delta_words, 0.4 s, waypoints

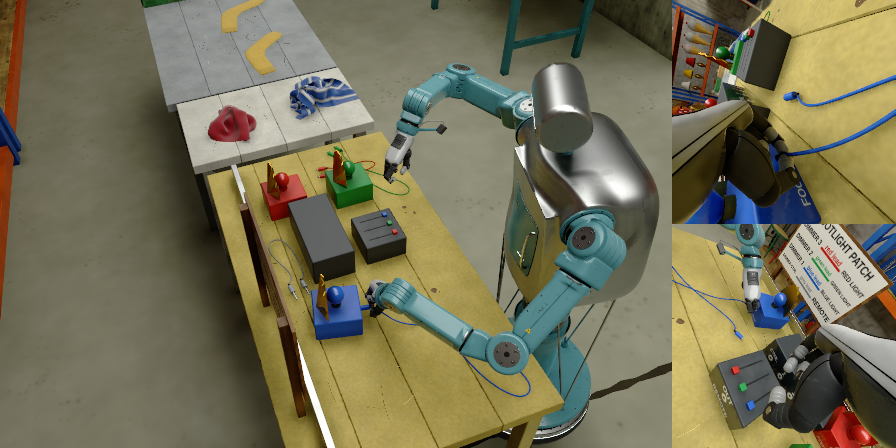R 116 1126 1288, 0 100 0, -67 0 -74, 13, tips 17 27 107, 17 67 108, 6 44 74. L 19 1326 970, -39 92 -3, 7 0 -100, 0, tips 18 -38 105, 19 -53 108, 6 -45 63. Base. Camera 2159, -4 71 70, 100 6 0

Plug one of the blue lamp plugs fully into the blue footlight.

R right 0 tipaway 0 open 1t500500500i500500500m500499499 L right 26 near 5 cw 3 open 1t502488493i503513491m500501500 B500500500
